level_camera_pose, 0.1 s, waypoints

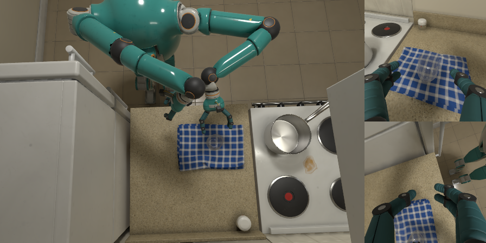R -68 939 237, -44 90 -7, 16 16 97, 36, tips 0 -27 145, 12 26 147, -12 26 147. L 144 1019 170, 17 57 -80, -98 0 -21, 101, tips 0 60 146, 12 -59 146, -12 -59 147. Camera 1152, -1 98 19, 100 1 0
R483735309456590493516516597036t500500500i500500500m500500500 L536755293517557420402500479101t500500500i500500500m500500500

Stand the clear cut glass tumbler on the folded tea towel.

R483735309456590492516516597036i500500499m500501501 L543737303513577437402500480102t500501500i500500501
